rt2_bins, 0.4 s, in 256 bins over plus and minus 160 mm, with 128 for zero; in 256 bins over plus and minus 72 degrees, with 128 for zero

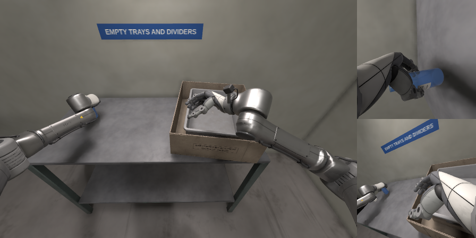R 590 -50 262, 2 82 -57, 100 -3 0, 54, tips 13 16 134, 25 86 135, 6 85 135, -11 86 131. L 855 541 80, 33 69 -64, -90 43 0, 45, tips 13 -19 134, 25 -80 135, 7 -80 135, -11 -78 132. Camera 141 0 603, 75 -1 -66, -1 -100 0

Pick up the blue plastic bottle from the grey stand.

0 128 128 128 128 128 128 122 128 128 128 128 128 128 128 128 128 128 128 128 107 114 157 128 128 128 182 128 128 128 128 128 128 128 128 128 128 128 128
